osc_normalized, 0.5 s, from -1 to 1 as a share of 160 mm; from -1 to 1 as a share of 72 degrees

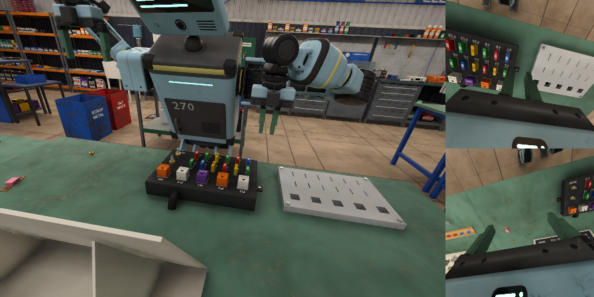R 351 -253 335, 0 0 -100, 0 100 0, 110. L 360 291 171, 0 0 -100, 0 100 0, 21. Base. Camera 923 243 371, -89 -12 -44, -17 98 6

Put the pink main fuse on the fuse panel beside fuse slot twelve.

[0.000, 0.000, 0.000, 0.000, 0.000, 0.000, -1.00, 0.000, 0.000, 0.000, 0.000, 0.000, 0.000, 0.63, 0.115, -0.290, 0.000]
